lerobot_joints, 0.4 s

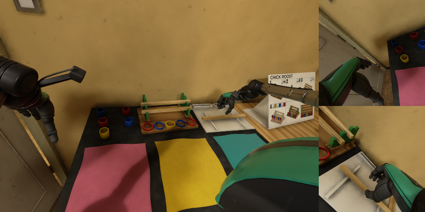R joints 48 99 -65 63 126 -35 -34, 390 -751 877, 1 -7 -100, 96 -27 3, 35, tips 15 22 125, 21 72 126, 4 72 126, -13 72 122, -27 75 109. L joints 61 2 -40 100 13 -110 43, 538 -14 1006, 0 0 -100, -100 0 0, 96, tips 15 12 123, 21 -106 124, 4 -106 125, -13 -107 122, -28 -104 102. Torso joints 231. Base. Head -38 28. Camera 135 -57 1300, 62 -54 -56, -61 -79 9
{"right_j1.pos": 47.7, "right_j2.pos": 98.5, "right_j3.pos": -65.2, "right_j4.pos": 63.3, "right_j5.pos": 125.9, "right_j6.pos": -34.5, "right_j7.pos": -33.5, "right_grip.pos": 37, "right_thumb_x.pos": 15.0, "right_thumb_y.pos": 21.8, "right_thumb_z.pos": 124.7, "right_index_x.pos": 21.4, "right_index_y.pos": 72.1, "right_index_z.pos": 125.7, "right_middle_x.pos": 4.2, "right_middle_y.pos": 72.2, "right_middle_z.pos": 125.5, "right_ring_x.pos": -12.7, "right_ring_y.pos": 72.2, "right_ring_z.pos": 121.9, "right_little_x.pos": -27.2, "right_little_y.pos": 74.7, "right_little_z.pos": 109.0, "left_j1.pos": 61.0, "left_j2.pos": 2.3, "left_j3.pos": -40.0, "left_j4.pos": 99.9, "left_j5.pos": 12.7, "left_j6.pos": -110.4, "left_j7.pos": 43.1, "left_grip.pos": 100, "left_thumb_x.pos": 15.0, "left_thumb_y.pos": 12.0, "left_thumb_z.pos": 123.1, "left_index_x.pos": 21.1, "left_index_y.pos": -105.7, "left_index_z.pos": 124.2, "left_middle_x.pos": 4.0, "left_middle_y.pos": -106.2, "left_middle_z.pos": 125.3, "left_ring_x.pos": -12.6, "left_ring_y.pos": -106.9, "left_ring_z.pos": 121.5, "left_little_x.pos": -28.1, "left_little_y.pos": -104.4, "left_little_z.pos": 102.2, "t1.pos": 230.6, "forward.pos": 0.0, "left.pos": 0.0, "turn_left.pos": 0.0, "pan.pos": -37.9, "tilt.pos": 28.1}

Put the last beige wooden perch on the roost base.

{"right_j1.pos": 48.5, "right_j2.pos": 96.3, "right_j3.pos": -67.7, "right_j4.pos": 58.0, "right_j5.pos": 131.3, "right_j6.pos": -34.9, "right_j7.pos": -40.3, "right_grip.pos": 36, "right_thumb_x.pos": 15.1, "right_thumb_y.pos": 21.6, "right_thumb_z.pos": 124.7, "right_index_x.pos": 21.4, "right_index_y.pos": 72.1, "right_index_z.pos": 125.7, "right_middle_x.pos": 4.4, "right_middle_y.pos": 71.8, "right_middle_z.pos": 125.5, "right_ring_x.pos": -12.6, "right_ring_y.pos": 71.4, "right_ring_z.pos": 121.8, "right_little_x.pos": -27.3, "right_little_y.pos": 74.8, "right_little_z.pos": 109.0, "left_j1.pos": 61.0, "left_j2.pos": 2.3, "left_j3.pos": -40.1, "left_j4.pos": 99.9, "left_j5.pos": 12.7, "left_j6.pos": -110.4, "left_j7.pos": 43.1, "left_grip.pos": 100, "left_thumb_x.pos": 15.0, "left_thumb_y.pos": 12.0, "left_thumb_z.pos": 123.1, "left_index_x.pos": 21.1, "left_index_y.pos": -105.7, "left_index_z.pos": 124.2, "left_middle_x.pos": 4.0, "left_middle_y.pos": -106.2, "left_middle_z.pos": 125.3, "left_ring_x.pos": -12.6, "left_ring_y.pos": -106.9, "left_ring_z.pos": 121.5, "left_little_x.pos": -28.1, "left_little_y.pos": -104.4, "left_little_z.pos": 102.2, "t1.pos": 230.7, "forward.pos": 0.0, "left.pos": 0.2, "turn_left.pos": 0.0, "pan.pos": -37.9, "tilt.pos": 28.1}
